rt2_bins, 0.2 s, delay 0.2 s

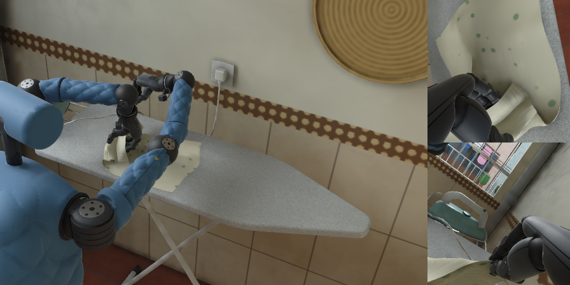R 715 -2 1006, 0 47 -88, 11 88 47, 0, tips 16 40 124, 24 52 125, 6 50 125, -13 47 121. L 546 -38 929, -10 65 -75, -56 59 58, 40, tips 17 -19 123, 26 -75 125, 6 -75 125, -15 -75 121. Camera -645 -861 1930, 77 31 -56, 42 -91 7

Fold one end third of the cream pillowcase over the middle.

0 128 128 128 128 128 128 255 128 128 128 128 128 128 128 128 128 128 128 128 127 126 127 127 131 130 178 128 127 128 128 129 128 128 129 128 128 129 128
